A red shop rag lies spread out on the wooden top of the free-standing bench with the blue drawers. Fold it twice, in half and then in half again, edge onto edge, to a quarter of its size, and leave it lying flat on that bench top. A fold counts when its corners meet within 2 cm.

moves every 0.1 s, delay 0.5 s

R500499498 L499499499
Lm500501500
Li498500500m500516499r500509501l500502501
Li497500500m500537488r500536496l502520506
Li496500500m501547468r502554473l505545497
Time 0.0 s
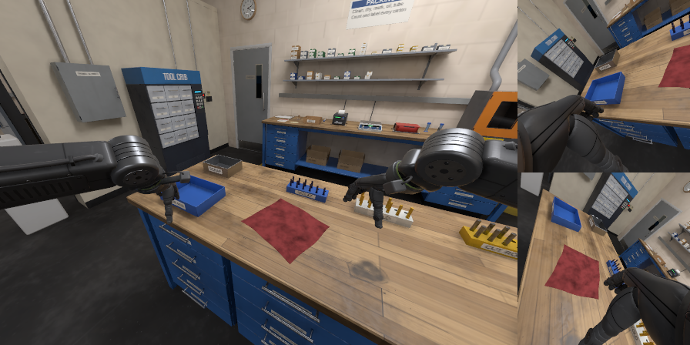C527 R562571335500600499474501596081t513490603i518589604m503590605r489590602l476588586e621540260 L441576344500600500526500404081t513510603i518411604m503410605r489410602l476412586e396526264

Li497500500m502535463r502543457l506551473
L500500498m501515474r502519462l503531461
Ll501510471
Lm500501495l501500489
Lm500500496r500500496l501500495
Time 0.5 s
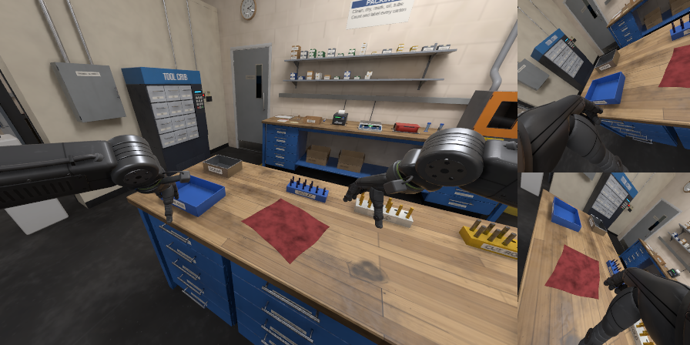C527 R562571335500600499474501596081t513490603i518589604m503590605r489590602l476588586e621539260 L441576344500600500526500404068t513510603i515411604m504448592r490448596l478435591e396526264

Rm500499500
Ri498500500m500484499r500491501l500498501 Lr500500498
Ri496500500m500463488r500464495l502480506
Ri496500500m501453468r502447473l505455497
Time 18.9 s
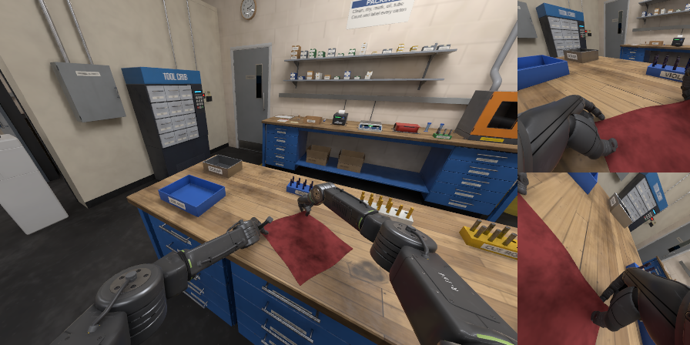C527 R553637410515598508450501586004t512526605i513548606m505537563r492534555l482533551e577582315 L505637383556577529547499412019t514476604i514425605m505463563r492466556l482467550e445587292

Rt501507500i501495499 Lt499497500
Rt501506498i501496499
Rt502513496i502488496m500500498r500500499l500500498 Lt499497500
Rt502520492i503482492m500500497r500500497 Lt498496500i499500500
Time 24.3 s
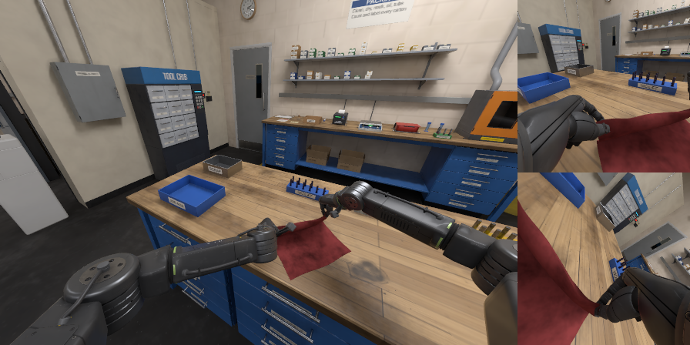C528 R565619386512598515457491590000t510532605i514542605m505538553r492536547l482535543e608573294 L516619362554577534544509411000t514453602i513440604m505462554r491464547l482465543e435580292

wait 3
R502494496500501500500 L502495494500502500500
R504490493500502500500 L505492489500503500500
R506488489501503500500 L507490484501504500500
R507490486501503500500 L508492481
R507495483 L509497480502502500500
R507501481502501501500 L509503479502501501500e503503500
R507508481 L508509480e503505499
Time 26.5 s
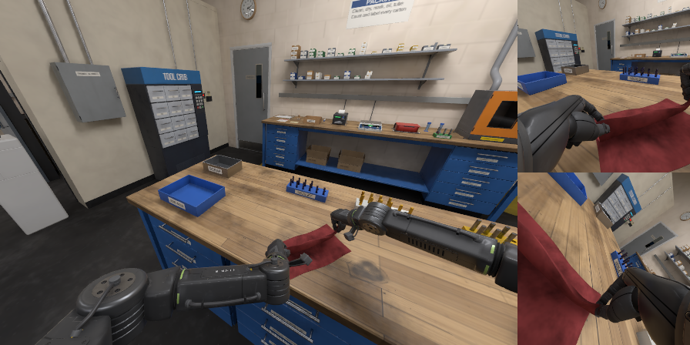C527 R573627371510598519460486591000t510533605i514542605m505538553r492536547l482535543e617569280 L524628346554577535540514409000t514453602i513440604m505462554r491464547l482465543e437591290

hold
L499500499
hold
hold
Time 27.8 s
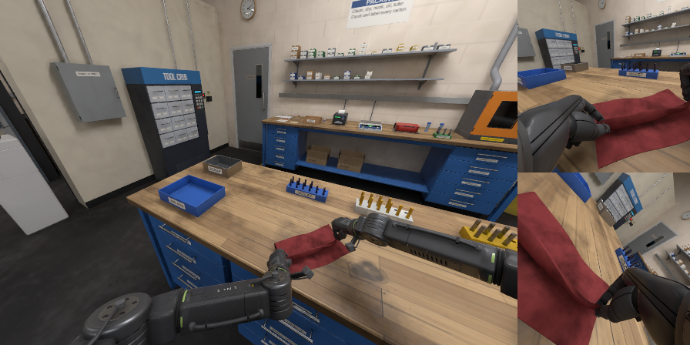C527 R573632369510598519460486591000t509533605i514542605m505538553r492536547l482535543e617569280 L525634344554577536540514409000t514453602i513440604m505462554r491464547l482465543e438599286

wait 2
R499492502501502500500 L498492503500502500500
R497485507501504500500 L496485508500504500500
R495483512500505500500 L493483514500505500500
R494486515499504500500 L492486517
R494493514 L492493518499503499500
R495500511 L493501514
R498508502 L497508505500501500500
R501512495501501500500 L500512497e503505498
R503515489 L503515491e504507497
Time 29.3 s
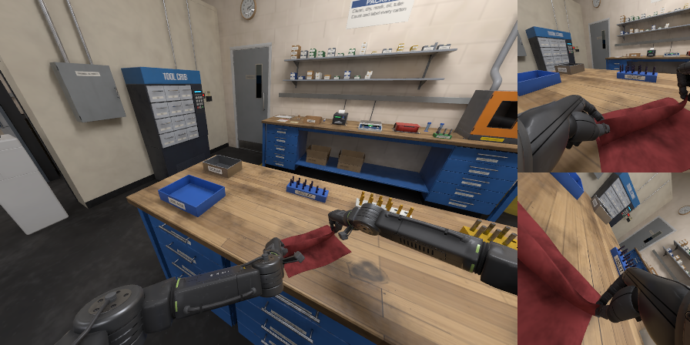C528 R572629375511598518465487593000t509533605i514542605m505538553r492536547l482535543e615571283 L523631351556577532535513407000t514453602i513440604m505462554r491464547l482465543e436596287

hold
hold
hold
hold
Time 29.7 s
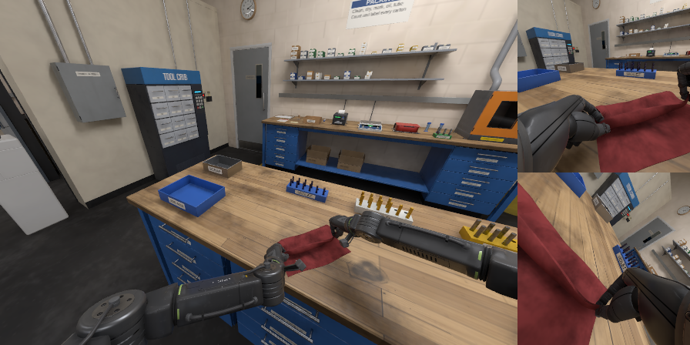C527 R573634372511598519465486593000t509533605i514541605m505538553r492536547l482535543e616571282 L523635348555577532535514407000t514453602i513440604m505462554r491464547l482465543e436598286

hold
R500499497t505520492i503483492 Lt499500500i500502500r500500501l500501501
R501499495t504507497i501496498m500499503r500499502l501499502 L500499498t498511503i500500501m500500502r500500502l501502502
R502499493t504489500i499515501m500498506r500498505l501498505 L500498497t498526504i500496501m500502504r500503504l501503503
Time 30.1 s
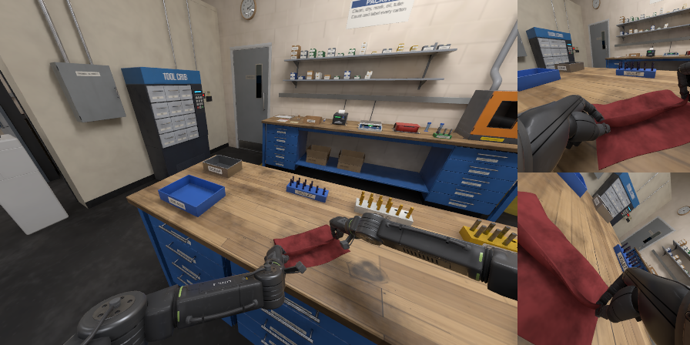C527 R573634372511598519465486593000t509533605i514541605m505538553r492536547l482535543e616571282 L524635348556577532535514407000t514453602i513440604m505462554r491464547l482465543e436598286

R502498493t503481500i498523500m500500505r500498507 L500498496t499528502i500495501m500501507r500501504l500501503
R502498492t503480499i498524499m500500505r500499506 L500498496t500524500m500501507r500501506l500500503
R502498492t501488499i499513499m500501503 Li500498500m500500504l500500502
R502498492m500500504l500500501 L500499497r500501503
R501499493l500500501 L500499497r500500501l500500501
R501499494i500499501l500500501 Ll501500501
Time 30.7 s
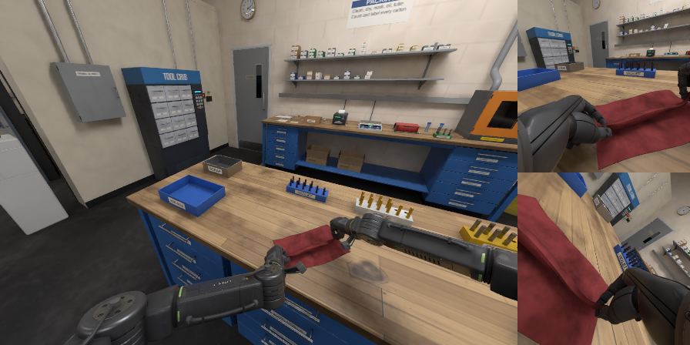C528 R573634371511598519465486593001t511529605i514548606m505536557r492534550l482534546e616571281 L524635348556577532535514407005t513468605i513438605m505463557r492466550l482467545e436598286

Rl500500501 Ll501500501
Ri500499500l500500501 L500499498l501500502
hold
Ll500500501
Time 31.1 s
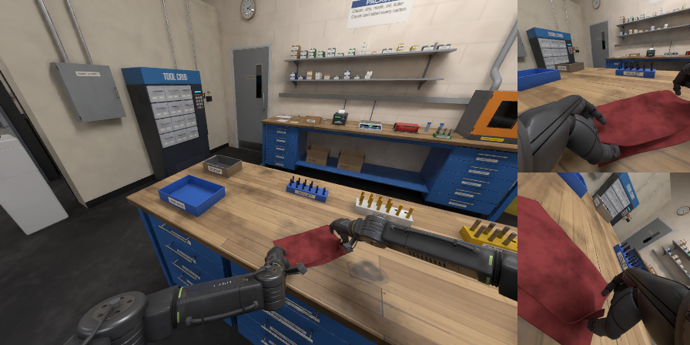C527 R574634369511598519465486593026t513513604i513566605m505537562r492534555l482533548e617570279 L524635347556577532535514407024t513486605i513435605m505464562r492466555l482467548e436599286

hold
R500499498t500497500i500504500 L499499498t500502500i500497500
R502498493t500492500i500509500 L501498494t500503500
R504497487t500487500i500514500 L503497489
R504494483t500484501i500516500 L504494485
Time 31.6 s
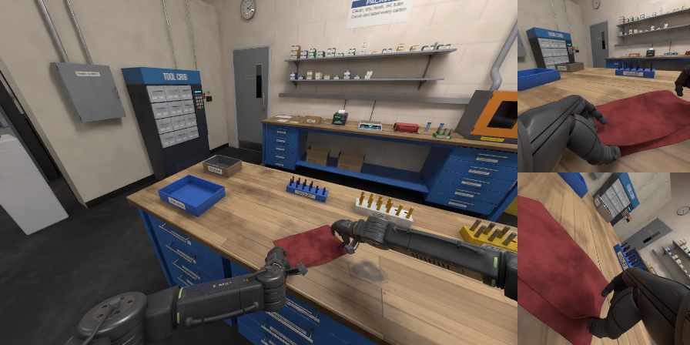C527 R574634368511598519465486593026t513513604i513565605m505537563r492534555l482533549e618569279 L524635347556577532535514407025t513487605i513435605m505464562r492466555l482467550e436599286

R503491482t500484499i500515498 L503490485
R499485487 L501484490e499494503
R495479494 L498477495e497488506
R492472499 L496471500e496485507
R490469501 L494469502e495484507
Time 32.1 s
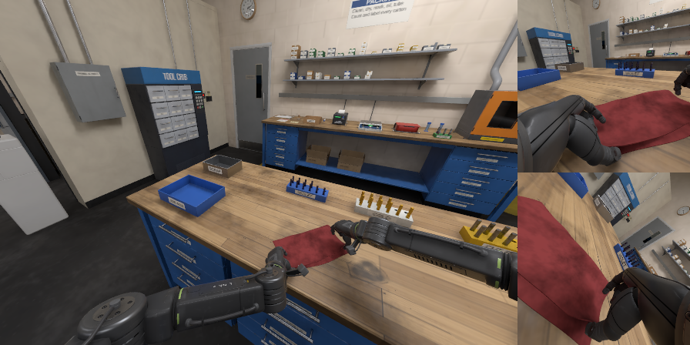C528 R575633366511598519465486593042t513503604i513577605m505537563r492534555l482533549e619567276 L525635345556577532535514407029t513489605i513432605m505464562r492466555l482467550e436599285

R492476501 L495476501
hold
hold
L499497499
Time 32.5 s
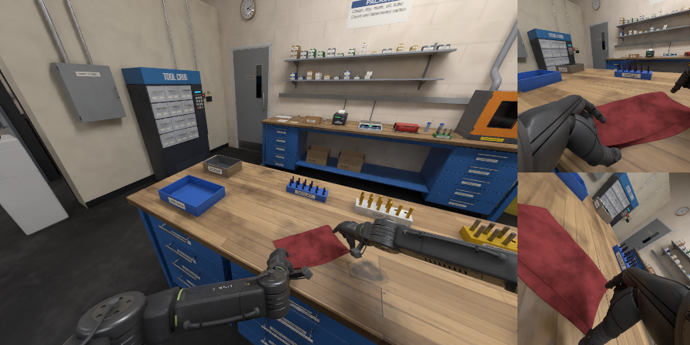C527 R575629363511598519465486593059t513490603i513586605m505537563r492534555l482533549e620565274 L525630342555577532535514407029t513489605i513432605m505464562r492466555l482467550e435597287

hold
hold
hold
hold
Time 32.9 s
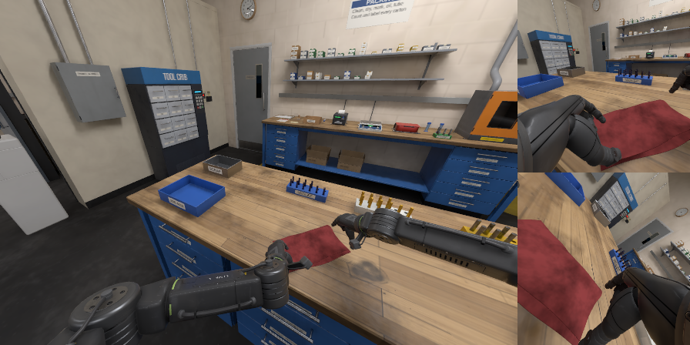C527 R573622363511598519465486593059t513489603i513586605m505537563r492534555l482533549e620564274 L524623343556577532535514407029t513489605i513432605m505464562r492466555l482467550e434594288

L499499500
hold
hold
hold
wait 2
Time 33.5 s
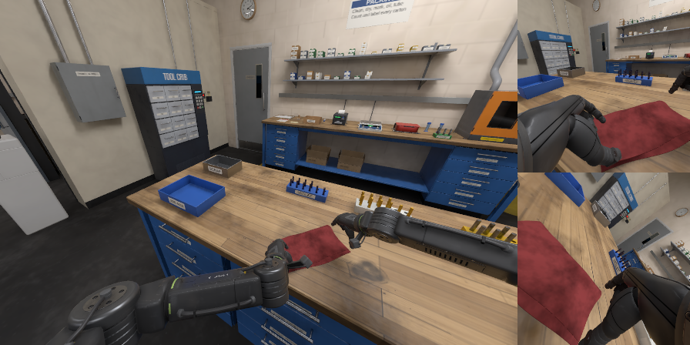C527 R573622363511598519465486593059t513489603i513586605m505537563r492534555l482533549e620564274 L524622343556577532535514407029t513489605i513432605m505464562r492466555l482467550e434594288

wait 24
R498499499500499500500 L498499500
R491501499497493501500 L489498506499499500500
R482504500494486503500 L479497512498498499500
R474506500492481505500 L471496518497498499500
R470507501491478505500 L468495520497498499500e480491499
R470507501491477506500 L467495521497498499500e479490499
R470507501491476506500 L467495521497497499500e480491498
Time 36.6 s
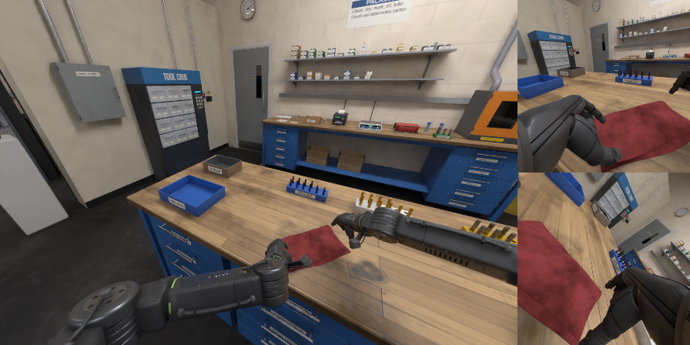C527 R573622363511598519465486592059t513489603i513586605m505537563r492534555l482533549e620564275 L524622343556577532535514407029t513489605i513432605m505464562r492466555l482467550e433594288

R470507501491476506500 L467495520497497499500e481491498
R469507501491476506500e483513527 L466494521497497499500e482490498
R470508501491476506500 L466494520497498498500e483490498
R471508501491477506500 L467495520497498498500
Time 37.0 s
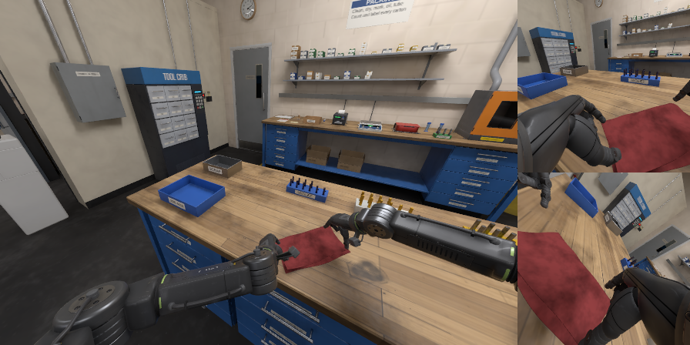C527 R565624363504599511447492585059t513489603i513586605m505537563r492534555l482533549e618568279 L515621349556577531537511408029t513489605i513432605m505464562r492466555l482467550e427591287

R477513501491478505500 L463496523496498498500
R484518500492480503500 L461496525496498498500
R491524500494484502500 L464497522497498499500
R495525499496488502500 L471498517498498499500
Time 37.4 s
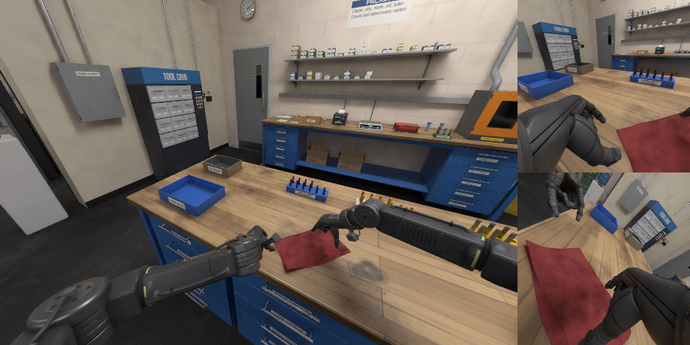C527 R555627364495600500427496569059t513489603i513586605m505537563r492534555l482533549e613572287 L505620356555578530540507408029t513489605i513432605m505464562r492466555l482467550e421588286

R498519499497493501500 L482498510
hold
hold
hold
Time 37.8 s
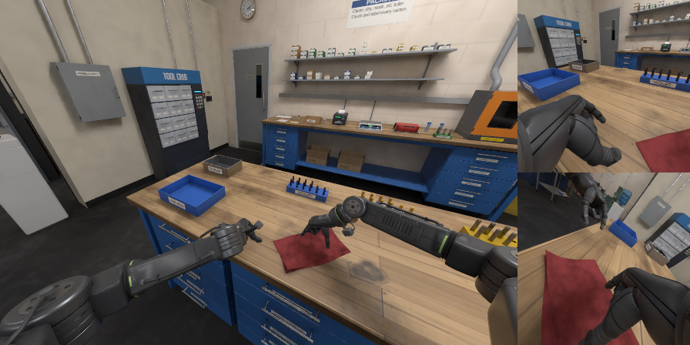C528 R549632364492599489413498550059t513489603i513586605m505537563r492534555l482533549e607577294 L494619363557578528541502409029t513489605i513432605m505464562r492466555l482467550e416586285

hold
hold
Rt499501500i500504498
Ri501505498
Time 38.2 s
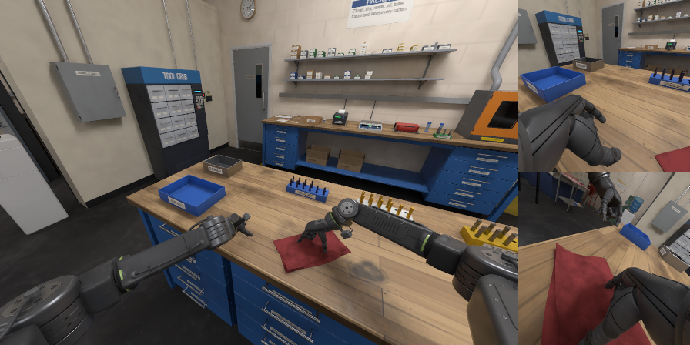C528 R548637364491598485409498542059t513489603i513586605m505537563r492534555l482533549e604580296 L488619367557578527543501410029t513489605i513432605m505464562r492466555l482467550e415585285

Ri500506498
hold
Rt498501500
Ri501500500
Ri500498501
Rt498502500
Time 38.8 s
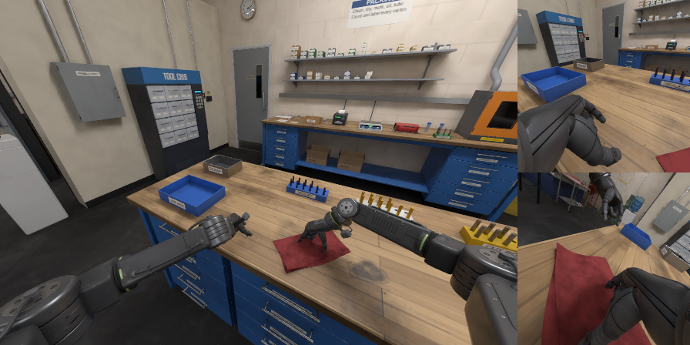C527 R548637364492598485409499542060t513489603i513587604m505537563r492534555l482533549e604580297 L488619367557578528543501410029t513489605i513432605m505464562r492466555l482467550e415585285

hold
Rt498503500
Rt499504500
Rt499504501
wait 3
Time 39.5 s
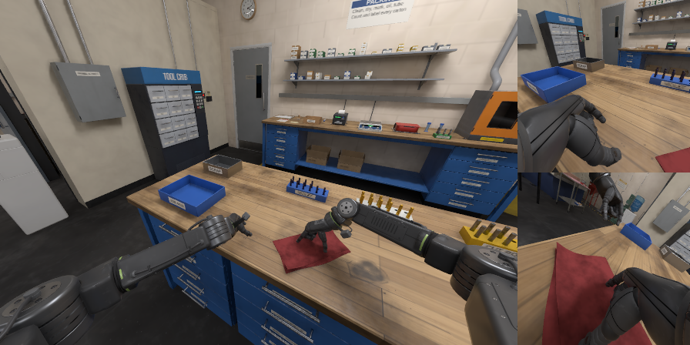C527 R548637364492598485409499542059t513491603i513589604m505537563r492534555l482533549e604580297 L488619367557578528543501410029t513489605i513432605m505464562r492466555l482467550e415585285

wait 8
Rt499502500
hold
hold
hold
R495501499501507501500
R492502499501514501500
R490502499501520500500
R489502499500523500500t500502500
R488502499500524501500t501502500
R488502499501524501500
R488501499501524501500t502501501
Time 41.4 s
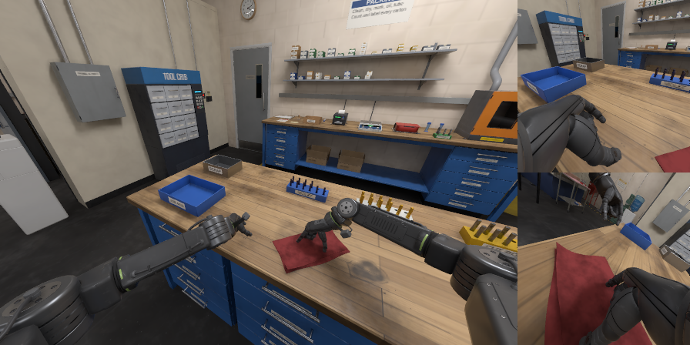C527 R548637364491599485411499545058t512492603i513589604m505537563r492534555l482533549e605579296 L488619367557578528543501410029t513489605i513432605m505464562r492466555l482467550e415585285

R488501499501524501500
R488501499501525502500t503502501
R488501499501525502500
R488501499501525501500
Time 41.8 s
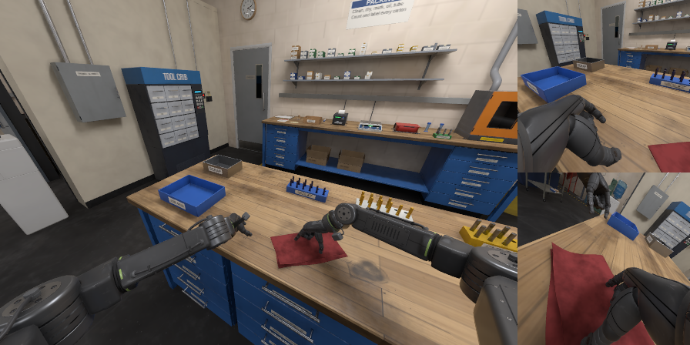C527 R544637365489599487424500565058t511493603i513589604m505537563r492534555l482533549e607578295 L488619367557578528543501410029t513489605i513432605m505464562r492466555l482467550e415585285

R488501499501524501500
R487501499501525501500e495503505
R487501499502525501500e493506506
R487501500502525501500e491507508
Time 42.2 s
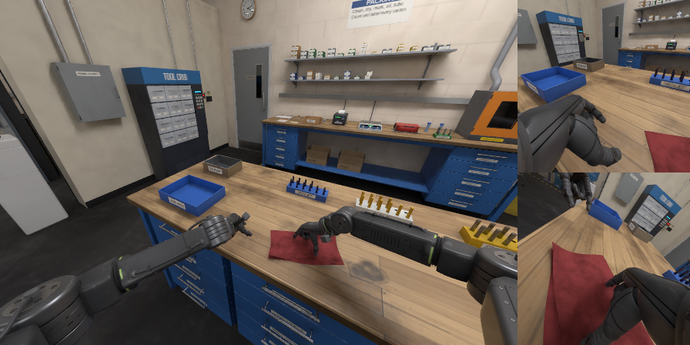C527 R541637365486599491444500583059t512491603i513589604m505537563r492534555l482533549e607577294 L488619367557578528543501410029t513489605i513432605m505464562r492466555l482467550e415585285

R488502500502525500500
R488501500501525500500
R487501500502525500500
R487501500502525501500
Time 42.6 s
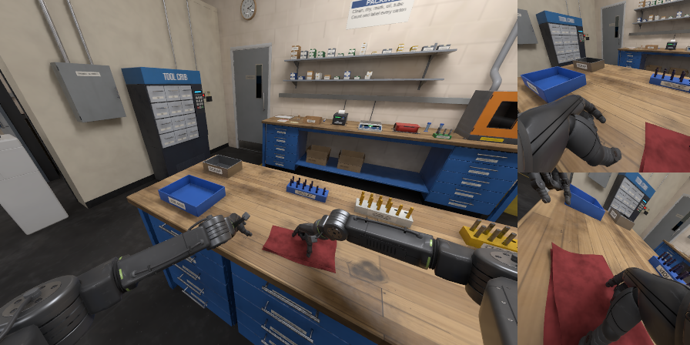C527 R538637365484599494467500595058t513492603i513589604m505537563r492534555l482533549e606578295 L488619367557578528543501410029t513489605i513432605m505464562r492466555l482467550e415585285

R488501500502525501500t502501500
R488501499502524500500
R488501499502523500500
R491501500502517500500
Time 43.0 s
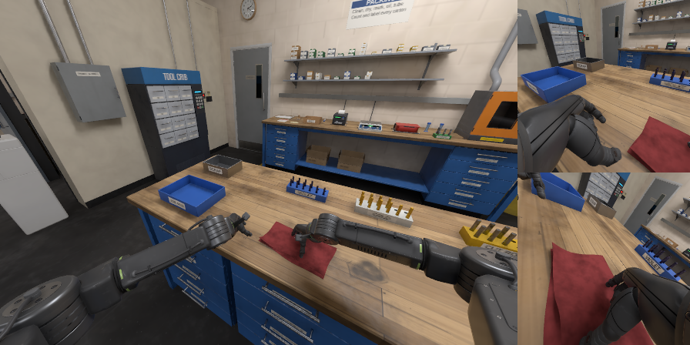C527 R534637365484599499493500600058t513492603i513589604m505537563r492534555l482533549e603581298 L488619367557578528543501410029t513489605i513432605m505464562r492466555l482467550e415585285

hold
R497501499501505500500
Rt500501500
hold
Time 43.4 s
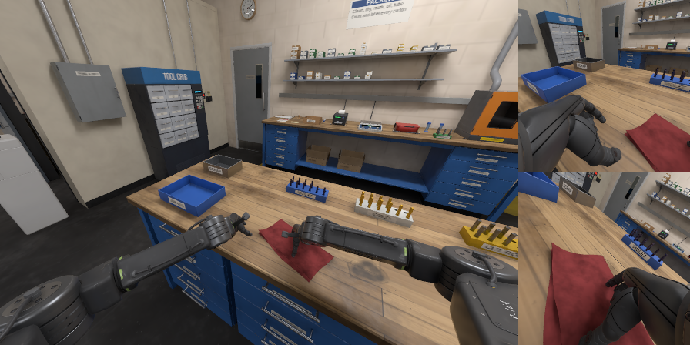C527 R531637366484599504520500598058t514493603i513589604m505537563r492534555l482533549e597585301 L488619367557578528543501410029t513489605i513432605m505464562r492466555l482467550e415585285

hold
hold
hold
hold
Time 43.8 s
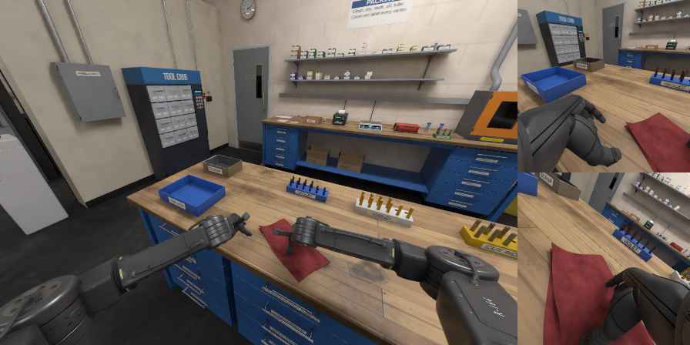C527 R529637366484599506531500595058t514493603i513589604m505537563r492534555l482533549e595587303 L488619367557578528543501410029t513489605i513432605m505464562r492466555l482467550e415585285

hold
Rt500501500
hold
hold
Rt500501501
hold
hold
hold
Rt499501500
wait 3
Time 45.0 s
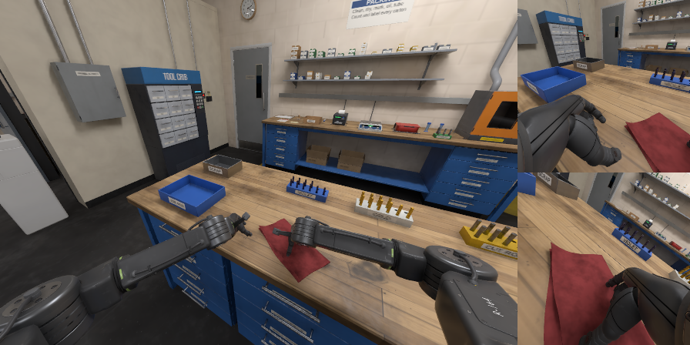C527 R529637366484599506531500595057t513493603i513589604m505537563r492534555l482533549e595587303 L488619367557578528543501410029t513489605i513432605m505464562r492466555l482467550e415585285

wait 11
R499488501501497500500t499511502i500495501 L500500500
R499476503500494500500t500516502i500489502 L502501501
R499472509500489500500t500515501i500489501 L505502503
R500477514500484500500i500488500 L509504506500499500500
R499486521500480501500t500500499i500489500 L514506509e519500508
R499492525500478501500t500501500i500495500 L517508513500498500500e525500510
R498495529500477502500t500499500 L519509515
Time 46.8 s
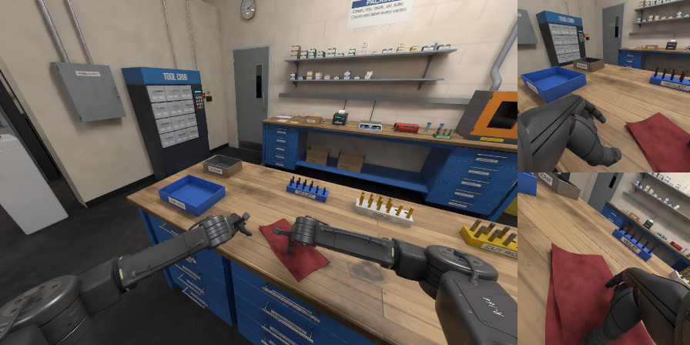C528 R529635366484599505529500596046t513502605i513583605m505537563r492534555l482533549e596585303 L488619368557578527543501410029t513489605i513432605m505464562r492466555l482467550e415585285

R498497530500476502500t500508500i500493500m500500499r500500499 L519509516500498500500
R498497531501476502500t499500500i500498500r500500501 L519510515500498500500
R499497531501476501500t500504500i500495500r499500500 L519510515
R498497531501476501500t500498500i500502500r500500501 L519510515500498500500
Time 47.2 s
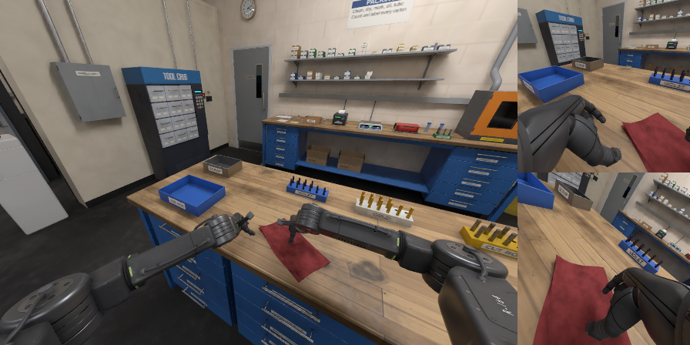C527 R529629372483599501510501600032t513508605i513570605m505537563r492534555l482533549e596582303 L492621371557578528544500410029t513489605i513432605m505464562r492466555l482467550e420585287

R498497531501476501500m500500501 L519509515
R498496531501477502500 L519509515501498500500
R498496529501478502500e470498518 L518509514501498500500
R499497520502484501500 L513506509
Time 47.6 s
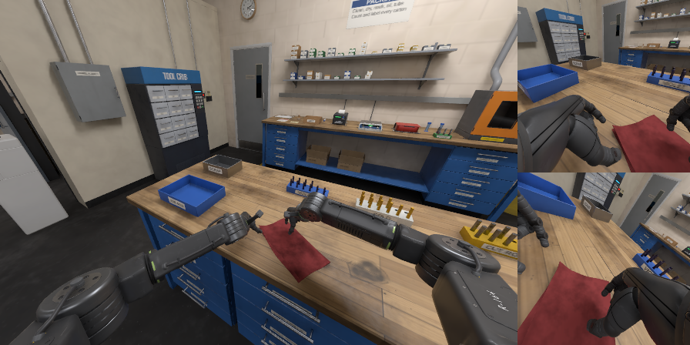C528 R528629381482598495483502599028t513511605i513566606m505537562r492534555l482533549e593581306 L498624376556578528545500411029t513489605i513432605m505464562r492466555l482467550e430586289

R499498511 L507503504
R499498503501496500500
hold
hold
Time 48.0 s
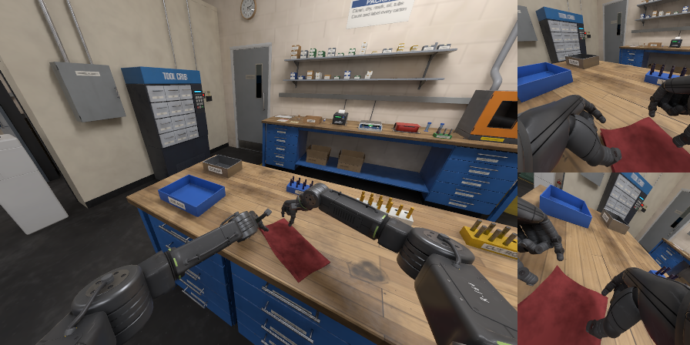C528 R528628391482598490459502591029t513511605i513568606m505537563r492534556l482533549e586581311 L505627381555578529547500412029t513490605i513432605m505464562r492466555l482467550e440587291

hold
R498506499t500498500i500502500 L499506501499500500500t500502500i500498500
R497513500499500499500 L498513502498500499500
R497519500498500499500 L497518502
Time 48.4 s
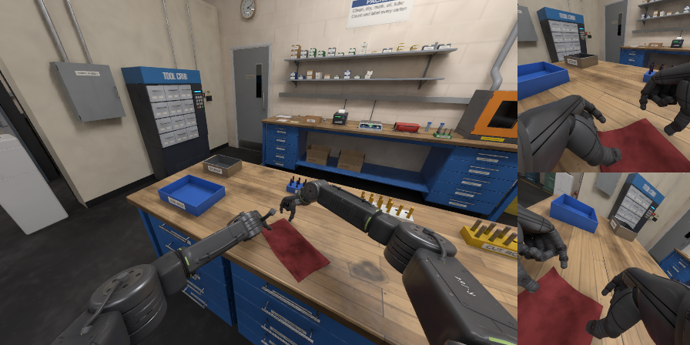C528 R528628394482598490451500587029t513510605i513568606m505537563r492534556l482533549e582580313 L506628383555578530547500412029t513490605i513432605m505464562r492466555l482467550e444587291

R497520500498500499500 L497519502498500499500
R498519500 L497518500
R498516499 L498515499
R499511498500500499500 L499510498e507501499
hold
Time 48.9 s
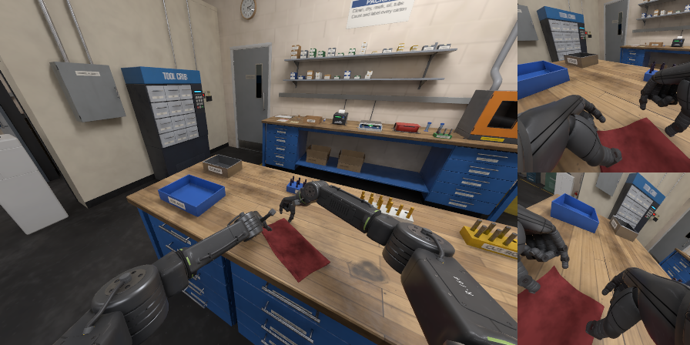C528 R527630395483598489451501587031t513509605i513570606m505537563r492534556l482533549e581582313 L506631383556578529547499412031t513491605i513430605m505464562r492466555l482467550e446588291

hold
Li499500500
Lt498501500
Li498500500
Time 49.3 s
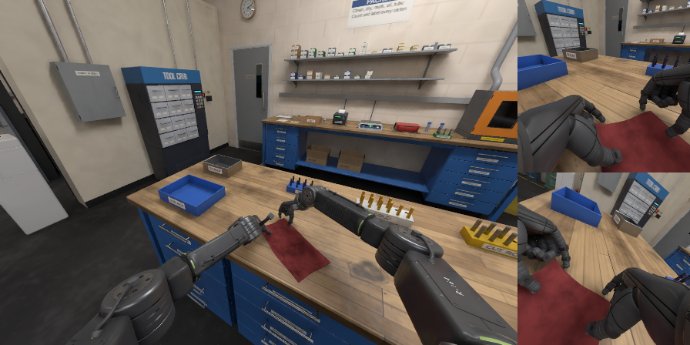C528 R527637395483598487451503587032t513509605i513570606m505537563r492534556l482533549e578584313 L506636384556578528547497412032t513491605i513430605m505464562r492466555l482467550e448590290

Rt500502500i500497500 Lt498497500i498503500
R500501499t500505500i500495500 L500502498t499495500i499505500
R500501498 L500501498
R501501497 L501501497t499495500
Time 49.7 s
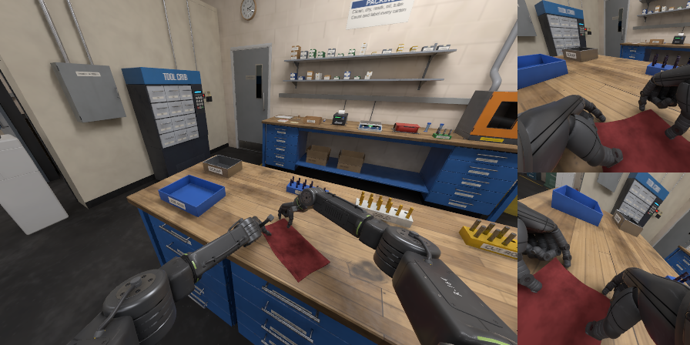C527 R527637395483598488451503587032t513509605i513570605m505537563r492534556l482533549e578584314 L506637385556578528547498412031t514491605i514430606m505464562r492466555l482467550e448589291

R501501496t500504500i500495500 L501501496t498496500
Rt500504500i500495500 Lt498496500
R501501496t500504500i500495500 L501501496t498496500i499505500
R501501496t499504500i500495500 Lt498496500
R501501496t499505500i500495500 L501501496t498496500
Ri500494500 Lt499495500i500505500
R501501496t500505500i500494500 L500501496t499495500
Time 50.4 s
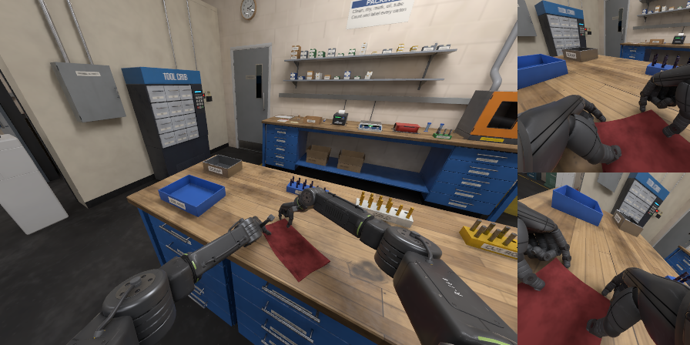C527 R527637395484598488451503587026t513513605i513567605m505537563r492534556l482533549e579584314 L506637384556578528547498412026t514486605i514432606m505464562r492466555l482467550e448589291

Rt500506500i500493500 L500501496t499495500i500506500
R501501496i500493500 L501501496t498494499i499506499
Rt499506499i500492499 L501501496t498494499i499506499
R501502496t499506499i501492499 L501501496i499506500
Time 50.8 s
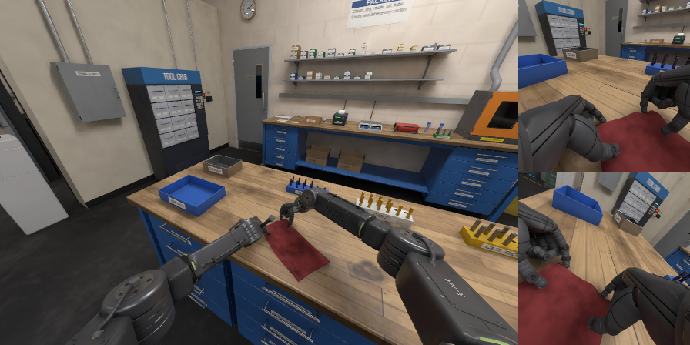C527 R528637394484598488451503587021t513517605i513563606m505537563r492534556l482533549e580584313 L507637383556578528547498412021t514483605i513434606m505464562r492466555l482467550e447590291

Ri501492499
R501501496t499504500 L500501496t499497500i500505500
R501501497t498504500i500495500 Lt499497500i500507499
Rt498505500i500495500 Lt499497500i501507499
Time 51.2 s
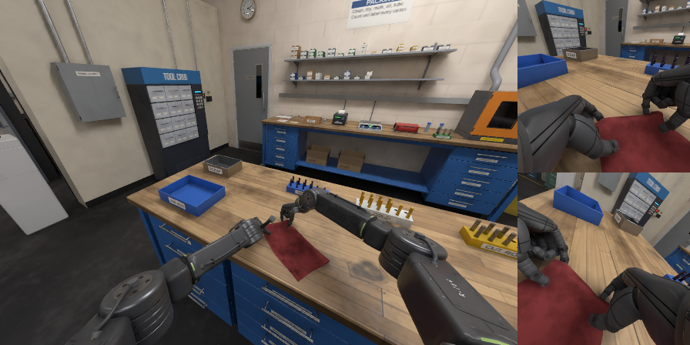C527 R528637393484598487451503587013t514521605i513557606m505537563r492534556l482533549e581584313 L507637382556578528547498412013t514477605i513439605m505464562r492466555l482467550e447590291

Rt498506500i500494500 Lt498496500i500506500
Rt499507499i501493499 Lt498496500i500504500
Rt499508499i501492498 Lt498496500i500505500
Rt499505499i501492498 Lt498495500i501506500
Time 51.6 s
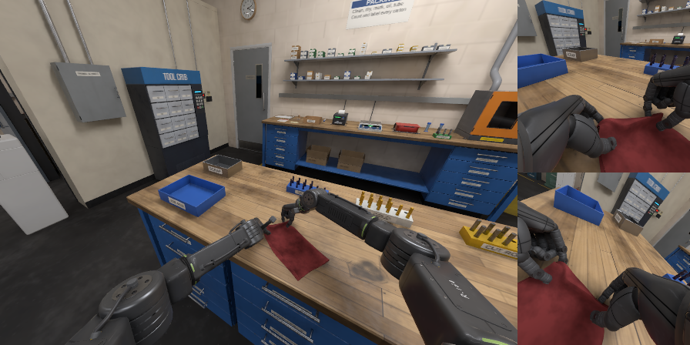C527 R528637393484598487451503587006t514525605i513550605m505537563r492534556l482533549e582584312 L507637382556578528547498412007t514473604i513444606m505464562r492466555l482467550e446590291

Ri500497499 Lt498494500i501506500
Rt500511497i502492497m500500499r500500499 Lt498493499i501506499
Rt500518494i503485494m500500497r500500497l500500498 Lt498492499i501507498
Rt501525491i504480491 Lt498496499i501506499
